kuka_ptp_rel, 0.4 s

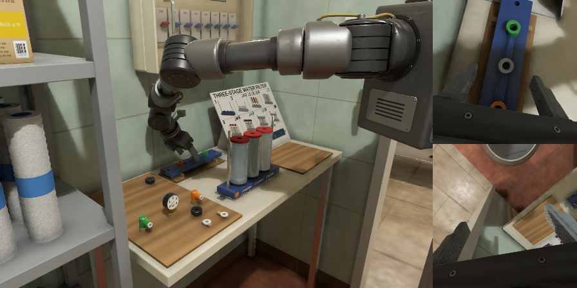R joints 139 24 -85 138 -66 47 -142, 291 -125 423, 0 0 -100, 0 100 0, 110. L joints 85 57 -122 64 -26 37 -126, 595 486 57, 30 -50 -81, -86 -50 0, 78. Torso joints 755. Base. Camera -445 726 481, 89 -30 -34, -31 -95 1

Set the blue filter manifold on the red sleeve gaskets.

R: PTP_REL {A1 0.09, A2 -0.02, A3 0.18, A4 0.20, A5 0.16, A6 0.06, A7 0.38}
L: PTP_REL {A1 -3.74, A2 -2.79, A3 1.30, A4 -2.60, A5 2.42, A6 -0.63, A7 1.03}
